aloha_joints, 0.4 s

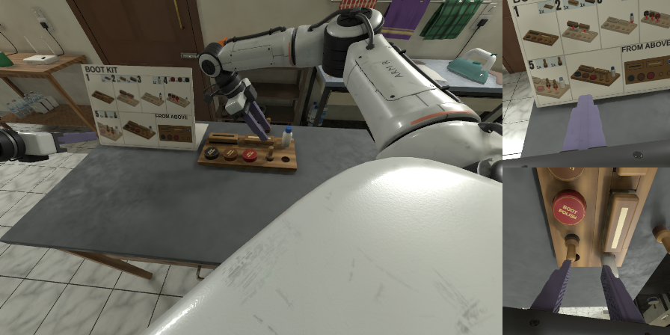R joints 106 39 -117 74 97 -109 -8, 466 -394 923, -37 -41 -84, 63 -77 10, 48. L joints 74 20 -61 50 88 -45 -30, 769 65 953, 59 -60 -54, -71 -70 0, 0. Torso joints 312. Base. Head -40 49. Camera 130 -50 1279, 51 -42 -75, -64 -77 0
[1.286, 0.344, -1.057, 0.879, 1.537, -0.780, -0.519, 0.00, 1.849, 0.672, -2.043, 1.284, 1.687, -1.910, -0.137, 0.38, 0.312, 0.000, 0.000, 0.000, -0.698, 0.850]

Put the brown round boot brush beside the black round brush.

[1.287, 0.345, -1.057, 0.879, 1.537, -0.780, -0.518, 0.00, 1.854, 0.741, -2.003, 1.189, 1.687, -1.840, -0.080, 0.40, 0.312, 0.000, 0.000, 0.000, -0.697, 0.850]
